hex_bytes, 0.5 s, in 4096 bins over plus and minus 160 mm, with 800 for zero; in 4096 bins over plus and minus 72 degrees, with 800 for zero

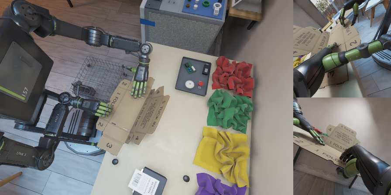R -225 812 258, 69 73 -6, 68 -67 -30, 29, tips 15 25 124, 21 69 125, 4 69 125, -13 69 121, -28 71 109. L -60 846 423, -4 98 -17, 25 17 95, 96, tips 122 -2 32, 27 -147 93, 4 -155 99, -18 -146 96, -39 -124 84. Base. Camera 1615, -1 93 37, 100 1 0

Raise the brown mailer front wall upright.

82088E75F800800800C198027E38017FF7AC8018017AB8018007948017FD7948018097FE8028008008000008008008007FA7E07E37FD7E77F480B822820800800800800800800
